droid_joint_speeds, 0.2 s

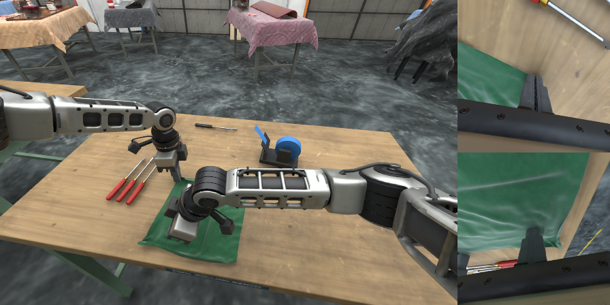R joints 63 8 -92 96 61 -57 3, 340 150 866, 3 50 -86, -100 5 -1, 0. L joints 89 31 -114 76 101 -67 -45, 502 180 868, -7 -4 -100, 100 5 -7, 2. Torso joints 449. Base. Camera 122 4 1328, 73 3 -68, 5 -100 0

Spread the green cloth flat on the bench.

[0.00, 0.00, 0.00, 0.00, 0.00, 0.00, 0.00, 1.00, -0.02, -0.01, 0.01, -0.06, 0.01, -0.01, -0.04, 1.00, 0.000, 0.000, 0.000, 0.00]
